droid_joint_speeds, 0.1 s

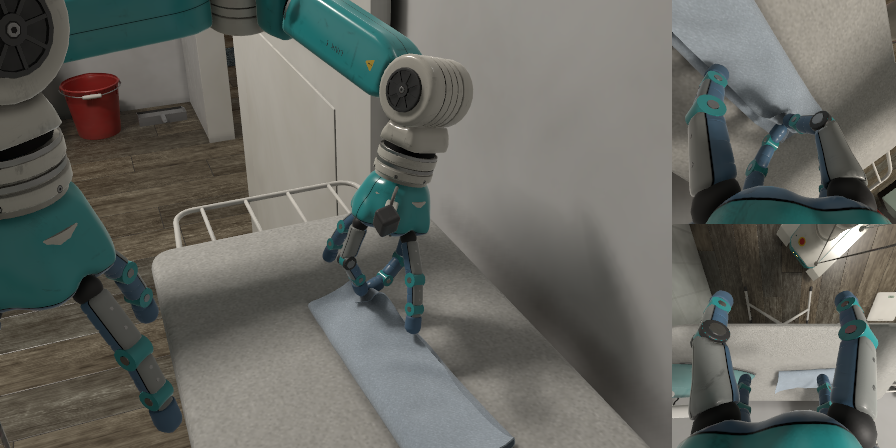R joints 103 22 -68 82 102 -97 -8, 418 27 1071, 0 0 -100, 0 100 0, 126, tips 0 -73 123, 72 0 123, 0 72 123, -72 0 123. L joints 77 73 -82 84 -64 79 -99, 470 368 925, -17 -27 -95, -49 -81 32, 0, tips 0 8 120, 76 0 122, 0 -5 119, -75 0 121. Torso joints 434. Camera 703 -180 1358, -38 77 -51, 90 43 -2

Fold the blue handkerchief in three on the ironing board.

[0.03, -0.03, 0.00, -0.02, 0.01, -0.01, 0.01, 0.00, 0.000, 0.000, 0.000, 0.000, 0.000, 0.000, 0.000, 0.000, 0.000, 0.000, 0.000, 0.000, -0.05, 0.16, -0.12, 0.18, 0.04, -0.36, 0.54, 1.00, 0.000, 0.000, 0.000, 0.000, 0.000, 0.000, 0.000, 0.000, 0.000, 0.000, 0.000, 0.000, -0.005]
